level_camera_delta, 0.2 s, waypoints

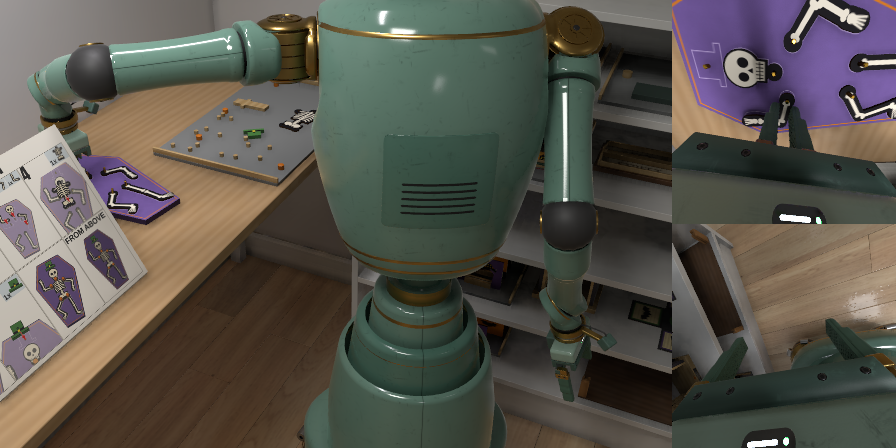R 496 1180 1181, 29 96 1, -50 16 -85, 110. L -542 834 1388, 0 100 0, 74 0 -67, 15. Base. Camera 1648, 0 56 83, 100 0 0

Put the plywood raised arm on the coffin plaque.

R500500500 L500505500500500500485 B500500500
